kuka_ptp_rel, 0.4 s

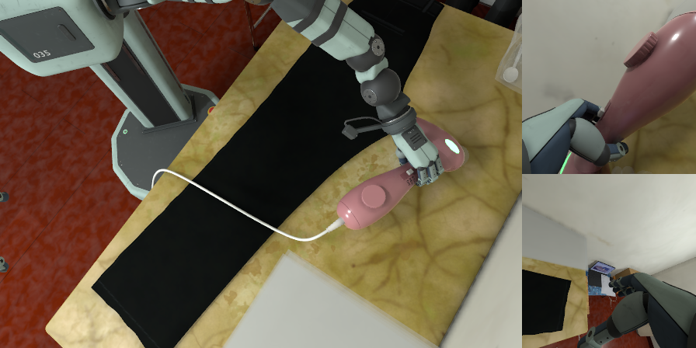R joints 150 -12 46 59 57 -43 -15, 563 22 381, 0 0 -100, 100 0 0, 81, tips 13 -10 103, 18 89 104, 3 90 105, -11 90 102. L joints 127 48 -33 67 -27 6 -19, 522 675 79, 29 15 -94, -86 -39 -33, 26, tips 12 -15 104, 18 -54 105, 4 -54 106, -11 -57 102. Torso joints 619. Camera 740 420 856, -35 -6 -93, 18 98 -13

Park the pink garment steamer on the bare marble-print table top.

R: PTP_REL {A1 0.27, A2 0.25, A3 0.28, A4 0.49, A5 0.10, A6 0.22, A7 0.11}
L: PTP_REL {A1 -19.70, A2 1.06, A3 14.16, A4 -18.43, A5 4.23, A6 -3.69, A7 7.13}
L: GRIP(11.0)
